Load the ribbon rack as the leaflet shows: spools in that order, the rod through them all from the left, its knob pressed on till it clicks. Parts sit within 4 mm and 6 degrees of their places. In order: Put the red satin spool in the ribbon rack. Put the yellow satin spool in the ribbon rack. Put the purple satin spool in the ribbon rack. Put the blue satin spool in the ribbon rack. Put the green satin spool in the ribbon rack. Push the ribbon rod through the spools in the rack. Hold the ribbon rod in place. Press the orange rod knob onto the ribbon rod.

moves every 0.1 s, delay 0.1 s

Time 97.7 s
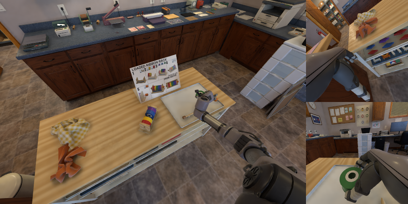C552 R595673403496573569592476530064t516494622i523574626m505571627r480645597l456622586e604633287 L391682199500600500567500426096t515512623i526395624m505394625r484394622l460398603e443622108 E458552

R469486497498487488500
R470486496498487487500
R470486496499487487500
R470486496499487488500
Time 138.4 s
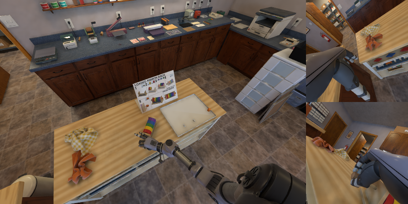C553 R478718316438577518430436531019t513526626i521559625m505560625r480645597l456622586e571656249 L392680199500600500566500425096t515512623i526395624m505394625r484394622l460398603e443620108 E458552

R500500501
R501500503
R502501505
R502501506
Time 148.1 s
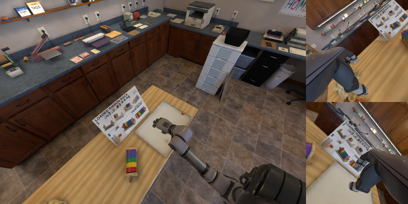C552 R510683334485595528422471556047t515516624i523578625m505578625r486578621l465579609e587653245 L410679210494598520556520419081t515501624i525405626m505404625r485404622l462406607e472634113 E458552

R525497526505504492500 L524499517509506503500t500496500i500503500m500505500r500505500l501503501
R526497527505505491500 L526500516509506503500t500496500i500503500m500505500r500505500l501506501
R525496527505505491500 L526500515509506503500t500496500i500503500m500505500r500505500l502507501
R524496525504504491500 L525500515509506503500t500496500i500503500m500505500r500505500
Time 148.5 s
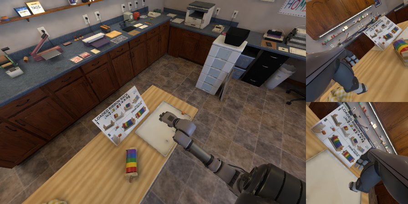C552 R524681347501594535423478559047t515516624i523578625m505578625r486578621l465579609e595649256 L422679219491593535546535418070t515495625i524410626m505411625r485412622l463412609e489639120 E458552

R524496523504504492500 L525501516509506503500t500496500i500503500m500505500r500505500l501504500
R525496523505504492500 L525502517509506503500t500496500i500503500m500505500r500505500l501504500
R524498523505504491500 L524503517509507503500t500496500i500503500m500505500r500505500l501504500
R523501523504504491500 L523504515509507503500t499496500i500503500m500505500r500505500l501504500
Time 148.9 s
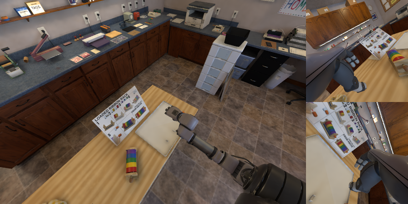C552 R535679358515590541424484563047t515516624i523578625m505578625r486578621l465579609e601644264 L433679227489587548536549420060t516490625i524413626m505418625r486418622l465420610e503641127 E458552

R523502524504504491500 L522505515510507504500t499496500i500504500m500505500r500505500l501504500
R524502524505504491500 L523505515510507503500t500496500i500504500m500505500r500505500l501504500
R524505526505504491500 L524505515510507503500t500496500i500504500m500505500r500505500l501504500
R524506527505504491500 L525506514510508503500t500496500i500504500m500505500r500505500l501504500
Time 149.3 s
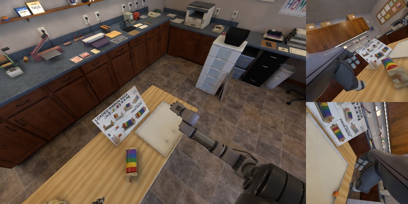C552 R546680369529585545426490567047t515516624i523578625m505578625r486578621l465579609e603642270 L443680234490579561525561425050t515486625i524418626m505424625r487424622l466425610e508640130 E458552

R524505527505504492500 L525507513510508503500t500496500i500505500m500505500r500505500l501504500
R524504526504504492500 L524507514510508503500t500495500i500505500m500505500r500505500l501504500
R524503526504504491500 L524506516510508503500t500495500i499506500m500505500r500505500l501505500
R523503526505504491500 L523504518510508503500t500495500i499506500m500505500r500505500l501505500
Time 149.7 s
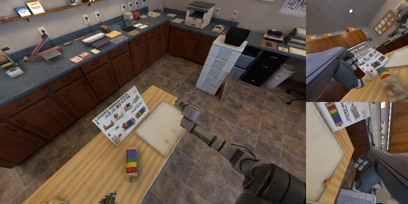C552 R558682381542577548430495571047t515516624i523578625m505578625r486578621l465579609e601640275 L455682241493568573514573433039t515481625i523423626m505430625r487430622l467430610e508641131 E458552

R524504525505504491500 L523505517510508504500t500495500i499506500m500505500r500505500l501505500
R523503524504504492500 L522505515509507503500t500495500i499506500m500505500r500505500l501506500
R517502518503503494500 L516504510507505502500t500495500i499507500m500505500r500505500l501506500
R510503510502502496500 L510502507504504501500t500495500i499507500m500505500r500505500l501506500
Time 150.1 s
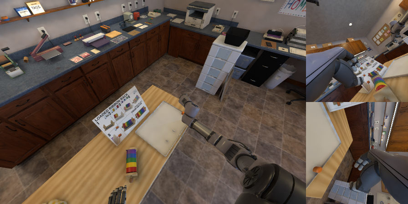C552 R569683392555568549434499575047t515516624i523578625m505578625r486578621l465579609e598640281 L465684249496556582504583444026t515475625i522431626m505436625r488437622l468436610e509644137 E458552

R504503503 L505501502t500495500i499507500m500505500r500505500l501506500
L502501500501501500500t500495500i499507500m500505500r500505500l501506500
Lt500494500i499507500m500505500r500505500l501506500
Lt500494500i499507500m500505500r500505500
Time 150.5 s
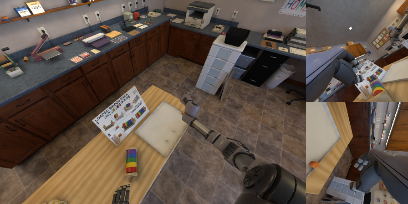C552 R572683395558565549435500576047t515516624i523578625m505578625r486578621l465579609e596640282 L468684251498553585501585447014t515470625i522438626m505442625r488442622l470443610e510644139 E458552

Lt500494500i499507499m500505500r500505500
Lt500494500i499506499
Lt500494500
L500501499t500496498i500502499m500502499
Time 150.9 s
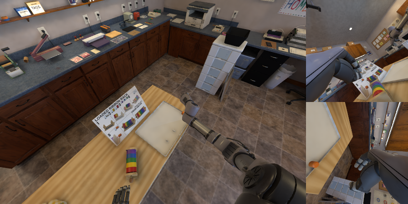C552 R572683395558565550435500576047t515516624i523578625m505578625r486578621l465579609e596640282 L468684251498553585501585447000t515462625i521448625m505449626r489449622l471448610e509644139 E458552

Lt501487495i499507497m500504498
Lt502485494i499509497m500504498
Lt501495499i500504499m500501500
Lt501497499i500503499
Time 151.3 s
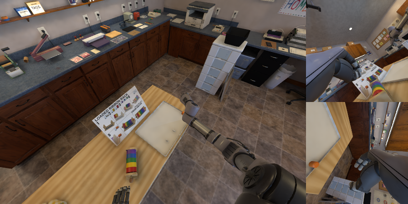C552 R572683395558565550435500576047t515516624i523578625m505578625r486578621l465579609e596640282 L468685251499553585501585447000t515458624i521449625m505450625r489449622l471448610e509644139 E458552

R500501500 L500502500t501497499
R500506500e500506500 L500506500i500502499e501506501
R500513500e500514500 L500512500e501514500
R500519500e500520500 L500519500e501519500
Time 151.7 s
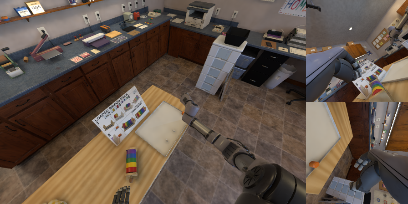C552 R568683394557565550434500575047t515516624i523578625m505578625r486578621l465579609e593641281 L466685249498553585501585447000t515459624i521449625m505450625r489449622l471448610e508645138 E458552

R500523500e499522499 L500524500e499521501
R500526500e497522499 L500526500e497522501
R500523500e498521499 L500523500e498521501
R500520500e500520500 L500520500e500520500
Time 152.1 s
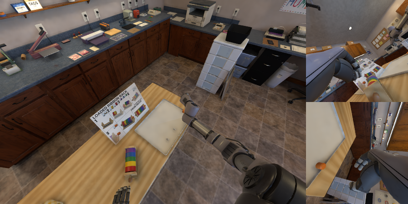C552 R569684398558565549435500576047t515516624i523578625m505578625r486578621l465579609e592640285 L464686254499553585501585447000t515459624i521449625m505450625r489449622l471448610e505644142 E458552

R500519500e500520500 L500519500e501520500
R500520500e500520500 L500520500e500520500
R500520500e500520500 L500520500e500520500
R500518500e501519500 L500518500e501519500
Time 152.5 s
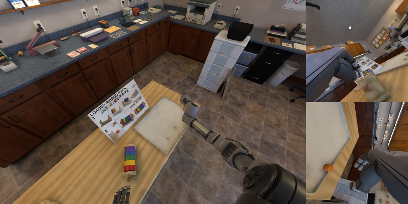C552 R573684400558565550435500576047t515516624i523578625m505578625r486578621l465579609e597639287 L469685255498553585501585447000t515459624i521449625m505450625r489449622l471448610e510644144 E458552

R500519500e501520500 L500519500e501520500
R500520500e500521500 L500520500e500521500
R500521500e500521500 L500521500e500521500
R500518500e501520500 L500519500e501520500
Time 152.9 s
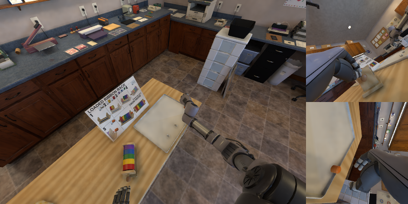C553 R571688394558565550434500575047t515516624i523578625m505578625r486578621l465579609e595644281 L468690248498553585501585447000t515459624i521449625m505450625r489449622l471448610e510648138 E458552

R500512500e504517501 L500513500e503518499
R500506500 L500506500
hold
hold
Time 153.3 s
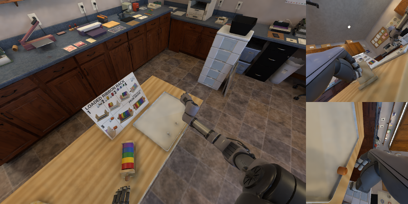C552 R573687393558565550435500576047t515516624i523578625m505578625r486578621l465579609e598644280 L469688248498553585501585447000t515459624i521449625m505450625r489449622l471448610e512648137 E458552

hold
hold
hold
R500502501 L500501502
R499504501 L499501503
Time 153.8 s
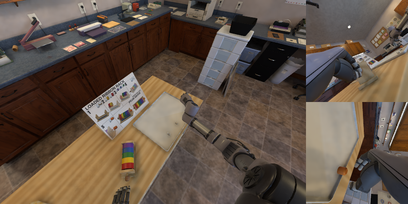C552 R572681394558565549435500576047t515516624i523578625m505578625r486578621l465579609e595638281 L467682251499553585500585447000t515459624i521449625m505450625r489449622l471448610e508642139 E458552

R499505500 L499501504
R499506499 L498501505
R500506500 L499501505
R500506500 L499500505
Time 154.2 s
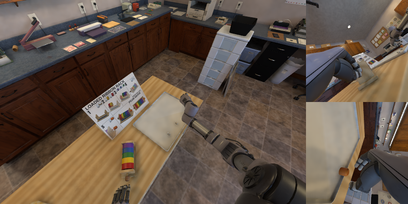C552 R571683394558565549435500576047t515516624i523578625m505578625r486578621l465579609e594639281 L467683252499553585501585447000t515459624i521449625m505450625r489449622l471448610e508643141 E458552

R499506500 L499500505
R499506500 L499500504
R500506500 L499500504
R501506500 L500500504
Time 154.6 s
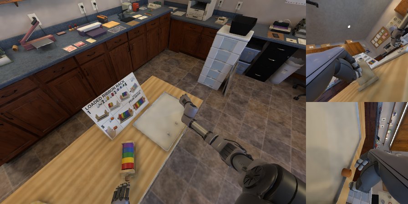C552 R571686394558565549435500576047t515516624i523578625m505578625r486578621l465579609e592639281 L466683254499553585500585447000t515459624i521449625m505450625r489449622l471448610e508644143 E458552

R501506499 L500500504
R500506499 L500500503
R500506500 L499500503
R499505501 L499500504
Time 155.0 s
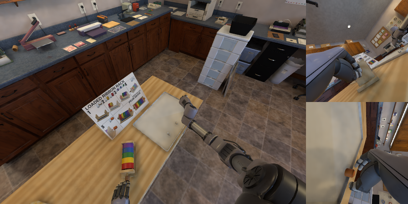C552 R571688394558565549435500576047t515516624i523578625m505578625r486578621l465579609e591640280 L466683256499553585500585447000t515459624i521449625m505450625r489449622l471448610e509644145 E458552

R500505501 L500500505t500497499
R500506501 L500500505
R500506500 L500501504
R499506500 L500501505
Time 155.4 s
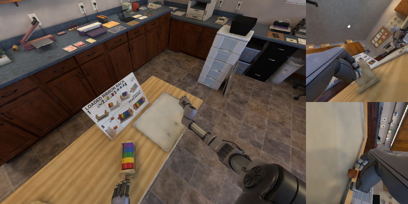C552 R571691394558565549435500576047t515516624i523578625m505578625r486578621l465579609e590641281 L466683257499553585500585447000t514459624i521449625m505451625r489449622l471448610e509644146 E458552

L500501505
R500501501 L500501504
L500500503
L499499503
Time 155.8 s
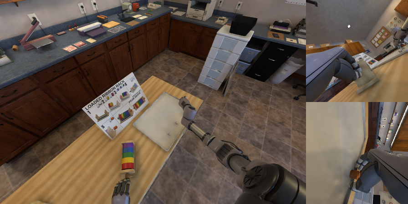C552 R571692394558565549435500576047t515516624i523578625m505578625r486578621l465579609e589641281 L466683259499553585501585447000t514459624i521449625m505451625r489449622l471448610e509645148 E458552

L499499503
hold
Ri500500501
hold
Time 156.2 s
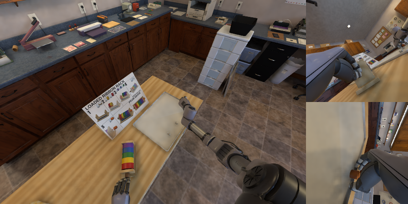C552 R571692394558565549435500576047t515516624i523577626m505578625r486578621l465579609e589641280 L466683260499553585500585447000t514459624i521449625m505451625r489449622l471448610e509645149 E458552

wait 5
R500500500t500502500i500496499m500497500r500498500l501497500 Lt501496499
Rt500506500i499492499m500494500r501494500l501493500
R500499501t500509500i499489500m500491500r501491500l502491500
Rt500511500i499490500m500490500r501489500l502490500
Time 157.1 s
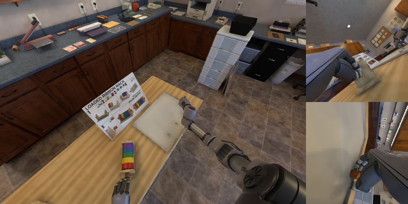C552 R571692394558565549435500576038t515520624i523572625m505574625r487574621l466574609e589641280 L466683260499553585500585447000t515459624i521449625m505451625r489449622l471448610e509645149 E458552

Rt500509500i500496500m500495500r500496500l501495500
Rt500503500i500497500m500495500r500496500l501496500
Rt500499500i500499500m500499500r500496500l501497500
R500500500t501506498i500495499m500498499r501493500l501494500
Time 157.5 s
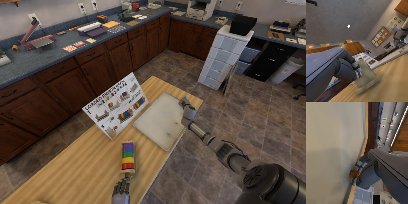C552 R571692394558565549435500576023t515528625i522565626m505566625r488566621l468566609e589641281 L466683260499553585500585447000t515459624i521449625m505451625r489449622l471448610e509645149 E458552

Rt501514496i499492498m500497499
Rt501515496m500497499
Rt501513497i499491498m500496499
Rt502511497r500499500l500498500
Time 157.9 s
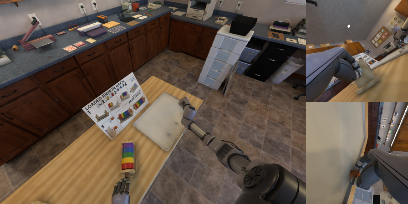C552 R571692394558565549435500576020t515530624i522564625m505566625r488560621l469561609e589641281 L466683260499553585500585447000t515459624i521449625m505451625r489449622l471448610e509645149 E458552

Rt502509498i499492498
Rt502507498i500494498
Rt501506498i500495498m500498499
Rt501505499i500496499
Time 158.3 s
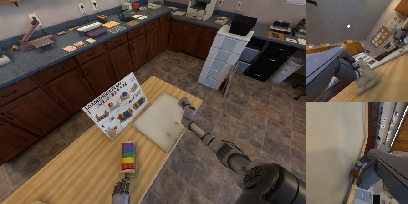C552 R571692394558565549435500576020t515529624i522563625m505565625r488559621l469559609e589641281 L466683260499553585500585447000t515459624i521449625m505451625r489449622l471448610e509645149 E458552

Rt500505499
Rt501506499
Rt501509498i500494498
Rt502515496i499491497m500496499
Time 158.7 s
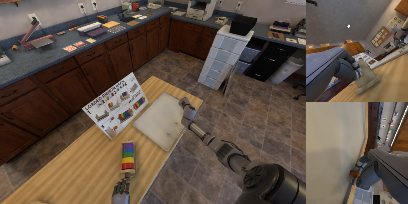C552 R571692394558565549435500576021t515528624i522564626m505565625r488559621l469559609e589641281 L466683260499553585500585447000t515459624i521449625m505451625r489449622l471448610e509645149 E458552

Rt502519494i499489496m500495498
hold
Ri499488496m500494498r500499500
R500498500
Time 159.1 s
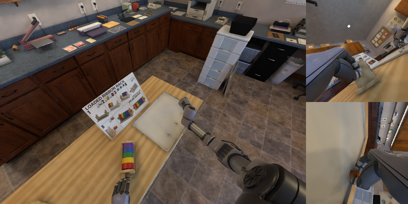C552 R571692394558565549435500576019t514530624i522563625m505565625r488559621l469559609e589641281 L466683260499553585500585447000t515459624i521449625m505451625r489449622l471448610e509645149 E458552

R499495500
R500492500
R500491500
R500490498
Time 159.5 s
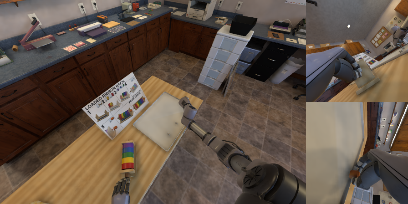C552 R571690394558565549435500576019t514530624i522563625m505565625r488558621l469559609e590641281 L466683260499553585500585447000t515459624i521449625m505451625r489449622l471448610e509645149 E458552

R498490497
R496489496
R495491496
R497495498
